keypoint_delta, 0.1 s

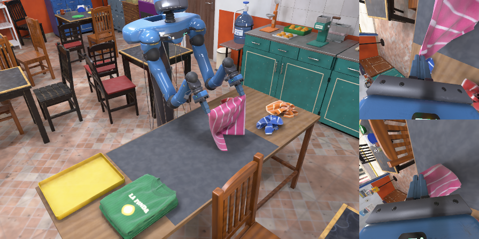R 137 873 1375, 40 79 -47, -51 62 60, 2. L 382 873 1581, 39 79 -47, -51 62 60, 2. Base. Camera 1981, -2 56 83, 100 3 0

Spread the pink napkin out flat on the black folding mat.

R499475501503498497498504502 L500475501498504502503498497 B500500500
